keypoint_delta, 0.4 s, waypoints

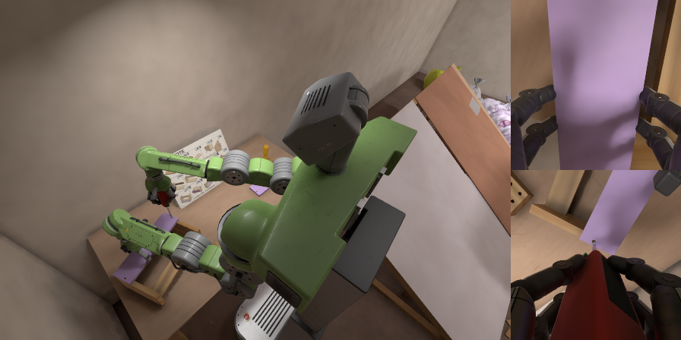R -361 852 605, -4 100 3, -99 -3 -11, 19, tips 21 -16 145, 18 19 146, -18 16 145, -18 -16 145. L -448 1003 434, 0 100 2, 92 1 -38, 78, tips 19 49 147, 18 -45 147, -18 -45 146, -18 49 146. Base. Camera 1158, 3 74 68, 100 -3 0

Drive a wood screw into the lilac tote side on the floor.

R501511501489499497519501501t496532482i502451465m502453462r502548463 L500502500486500506513500495t500468494i500550484m500550484r500446484 B500500500
